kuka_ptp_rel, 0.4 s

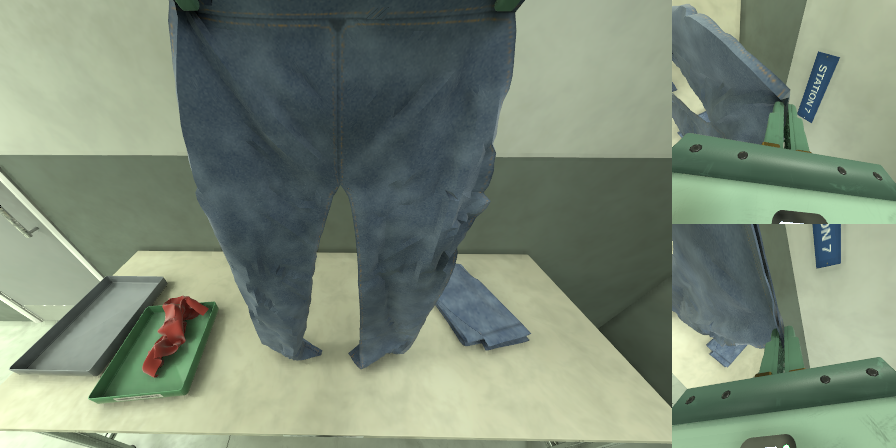R joints 137 38 -80 95 -134 121 -75, 447 -189 1747, 76 0 -65, 65 -1 76, 4. L joints 135 35 -79 93 -135 121 105, 455 169 1748, 77 -2 -64, 64 -1 77, 4. Torso joints 639. Base. Head 0 37. Camera 100 0 1692, 80 0 -60, 0 -100 0

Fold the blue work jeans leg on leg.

R: PTP_REL {A1 0.96, A2 0.37, A3 -1.96, A4 0.50, A5 1.97, A6 -2.13, A7 1.51}
R: GRIP(0.0)
L: PTP_REL {A1 -0.09, A2 0.14, A3 -0.14, A4 0.05, A5 0.13, A6 -0.28, A7 0.08}
L: GRIP(0.0)
SET_torso({t1 13.0})
